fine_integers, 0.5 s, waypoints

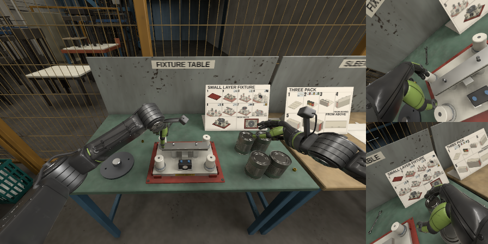R 517 -305 236, 55 61 -57, 74 -67 0, 63, tips 15 8 124, 24 86 125, 7 86 125, -10 40 66, -21 39 60. L 548 85 159, -1 2 -100, -100 -1 1, 62, tips 15 -8 124, 24 -85 126, 6 -85 126, -10 -40 66, -22 -39 60. Base. Camera 110 -2 583, 80 0 -60, 0 -100 0
51717,-30522,23632,-22768,-10169,-11949,6288,1466,775,12403,2411,8559,12536,651,8567,12485,-970,4027,6602,-2102,3889,5953,54786,8457,15933,-22289,22102,338,6180,1457,-833,12438,2396,-8516,12558,644,-8512,12552,-992,-4026,6601,-2154,-3924,5964,0,0,0

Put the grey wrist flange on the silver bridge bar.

51719,-30564,23606,-22785,-10169,-11951,6320,1476,805,12400,2409,8576,12536,646,8551,12488,-973,4032,6619,-2071,3887,5946,53411,25711,14168,-22480,21913,154,6377,1466,-754,12437,2393,-8531,12558,644,-8664,12553,-993,-4030,6616,-2119,-3934,5906,16,-2,0
